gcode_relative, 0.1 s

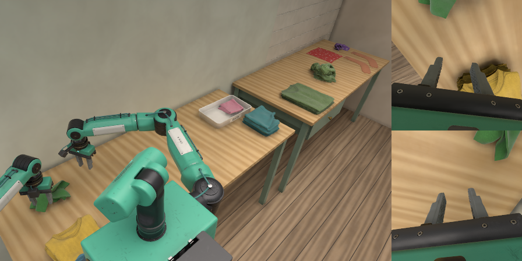R 668 -82 970, -1 0 -100, 89 45 -1, 40. L 608 142 955, 0 0 -100, -57 -82 0, 50. Base. Camera -308 257 1946, 53 -58 -62, -70 -71 6

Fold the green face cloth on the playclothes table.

T1 G91 G1 X9.5 Y5.3 Z-5.2 A0.0 B-0.1 C-2.9 S40.0
T2 G91 G1 X8.1 Y2.9 Z-2.0 A-0.1 B0.3 C-3.8 S49.8
